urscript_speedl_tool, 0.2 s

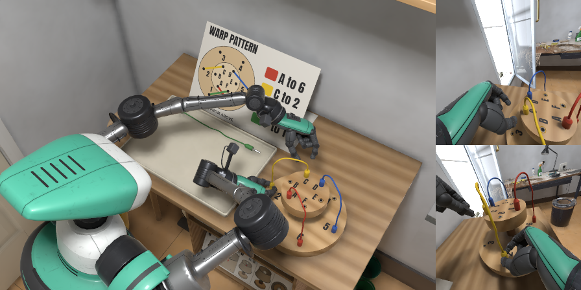R 95 1277 784, 56 66 51, 66 3 -75, 1, tips 16 35 124, 17 58 125, 7 45 63, -10 43 56, -22 42 51. L 189 1166 813, 17 88 -44, -98 17 -5, 14, tips 15 -26 125, 15 -68 126, 6 -43 74, -10 -40 66, -21 -39 59. Base. Camera 1356, -4 80 59, 100 5 0

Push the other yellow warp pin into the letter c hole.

speedl(in_tool([-0.007, 0.000, 0.003, 0.00, 0.00, 0.00]), a=5) # right
rq_move(255) # right
set_thumb([0.000, 0.000, 0.000]) # right
set_index([0.000, 0.000, 0.000]) # right
set_middle([0.000, 0.000, 0.000]) # right
set_ring([0.000, 0.000, 0.000]) # right
set_little([0.000, 0.000, 0.000]) # right
speedl(in_tool([0.000, 0.000, 0.000, 0.00, 0.00, 0.00]), a=5) # left
rq_move(219) # left
set_thumb([0.000, 0.000, 0.000]) # left
set_index([0.000, 0.000, 0.000]) # left
set_middle([0.000, 0.000, 0.000]) # left
set_ring([0.000, 0.000, 0.000]) # left
set_little([0.000, 0.000, 0.000]) # left
set_base([0.000, 0.000, 0.00])
